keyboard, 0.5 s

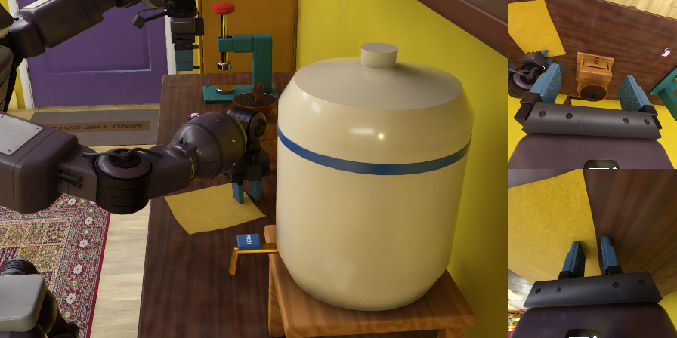R -14 703 1284, 0 100 0, 90 0 43, 29. L -161 437 1457, 0 100 0, -10 0 100, 94. Camera 1617, 0 45 90, 100 0 0

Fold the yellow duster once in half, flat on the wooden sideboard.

R> f1 x3
